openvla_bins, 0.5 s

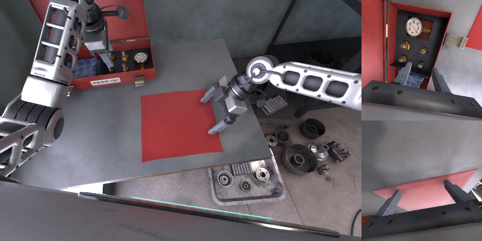R 90 -19 565, -50 49 71, 14 86 -50, 110. L -233 -212 571, -4 29 96, 17 94 -28, 52. Base. Head 8 60. Camera 496, 0 -50 -87

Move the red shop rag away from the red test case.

176 118 135 128 128 128 255 165 135 128 125 130 129 120 128 128 128 128 128
